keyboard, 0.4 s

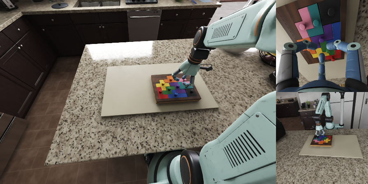R 259 441 360, 0 100 0, -63 0 -78, 28, tips 0 -22 132, 19 11 132, -19 11 132. Base. Camera 554, 0 84 54, 100 0 0

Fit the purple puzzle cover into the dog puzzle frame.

> a14 r18 s15 z45 thumb 0 -23 11 index 25 15 14 middle -25 14 14
